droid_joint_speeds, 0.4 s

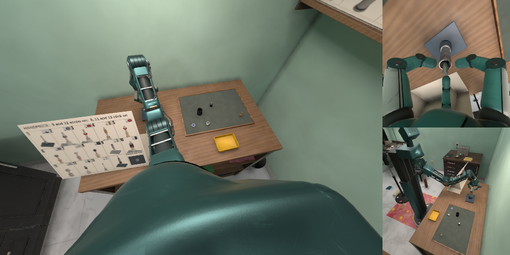R joints 0 52 77 12 -90 166, 667 24 967, 0 0 -100, -95 -32 0, 41, tips 0 -29 136, 24 14 136, -25 14 137. Torso joints 614. Base. Camera 98 -25 1493, 48 -19 -86, -36 -93 0

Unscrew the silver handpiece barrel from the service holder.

[0.00, -0.19, -0.15, 0.01, 0.33, -0.07, 0.73, 0.000, 0.000, 0.000, 0.000, 0.000, 0.000, 0.000, 0.000, 0.000, 0.000, 0.000, 0.000, 0.000]
